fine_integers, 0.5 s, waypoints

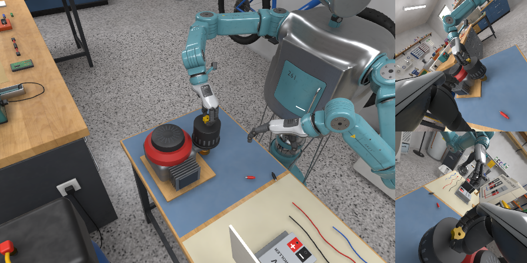R 528 -81 210, 0 -1 -100, 15 99 -1, 27, tips 15 25 125, 21 68 126, 3 67 127. L 461 161 253, 6 -8 -99, -59 80 -11, 96, tips 15 21 118, 21 -115 119, 4 -116 120. Base. Camera 965 437 846, -42 -55 -72, -82 57 4
52785,-8134,20997,-2313,-31319,150,2708,1516,2509,12497,2141,6780,12612,339,6653,12654,46058,16132,25308,-9779,29466,-1563,9600,1485,2069,11817,2132,-11499,11912,371,-11559,12024,0,0,0

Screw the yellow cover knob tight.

52842,-8262,20790,-15330,-27370,103,1130,1598,3806,12092,2071,5724,12249,419,6227,12345,46079,16118,25293,-9759,29461,-1574,9600,1486,2009,11835,2135,-11461,11839,376,-11561,12019,-3,1,0
